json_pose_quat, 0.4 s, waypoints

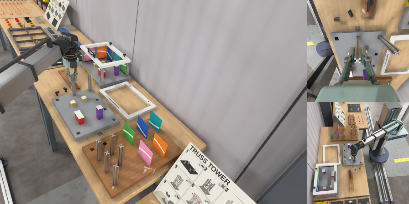R 351 -713 124, 0 0 -100, -20 -98 0, 15. Base. Camera -575 -185 805, 44 -66 -61, -75 -64 15
{"arm": {"position": [0.351, -0.713, 0.124], "rotation": [0.001, -0.995, 0.100, 0.000], "gripper": 0.015}, "base": [0.000, 0.000, 0.000]}

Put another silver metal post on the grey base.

{"arm": {"position": [0.351, -0.713, 0.101], "gripper": 0.008}}
